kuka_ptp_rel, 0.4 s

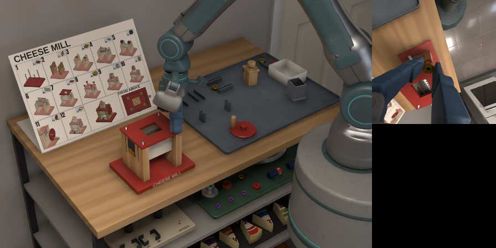R joints -40 28 114 9 40 -21, 384 326 156, -9 5 -99, -80 59 10, 24. Torso joints 269. Base. Camera -759 1073 1165, 67 -46 -59, -56 -83 1

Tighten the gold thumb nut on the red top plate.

PTP_REL {A1 0.20, A2 -0.53, A3 1.05, A4 1.15, A5 -2.89, A6 23.14}
GRIP(0.1)
